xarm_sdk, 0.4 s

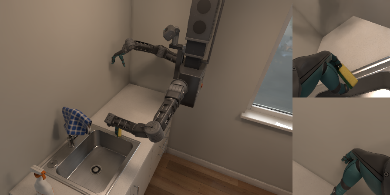R 636 -9 1344, 0 0 -100, 100 0 0, 96, tips 15 -12 123, 21 106 124, 4 106 125, -13 107 122. L 410 391 986, 2 1 -100, -20 98 1, 51, tips 15 -14 124, 21 -80 125, 4 -80 126, -13 -80 122. Base. Camera -184 1363 2060, 30 -78 -55, -91 -40 6
right.set_servo_cartesian([636.3, -9.4, 1344.1, 180.0, 0.0, 90.0])
right.set_gripper_position(850)
right.move_thumb(14.9, -12.0, 123.1)
right.move_index(21.1, 105.6, 124.2)
right.move_middle(3.9, 106.3, 125.3)
right.move_ring(-12.6, 106.7, 121.6)
left.set_servo_cartesian([409.6, 391.3, 986.1, 179.7, 1.0, -168.5])
left.set_gripper_position(452)
left.move_thumb(14.9, -14.0, 124.3)
left.move_index(21.2, -80.5, 125.2)
left.move_middle(4.0, -79.7, 125.5)
left.move_ring(-12.9, -80.1, 121.5)
base.move(0.0, 0.0, 0.0)

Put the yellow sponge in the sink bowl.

right.set_servo_cartesian([636.2, -9.6, 1344.1, 180.0, 0.0, 90.0])
left.set_servo_cartesian([410.0, 386.9, 985.9, 179.7, 1.0, -167.3])
left.set_gripper_position(671)
left.move_thumb(14.9, -2.0, 124.3)
left.move_index(21.2, -95.7, 124.7)
left.move_middle(4.0, -95.4, 124.9)
left.move_ring(-12.9, -92.1, 121.5)
base.move(-0.2, 0.0, 0.0)
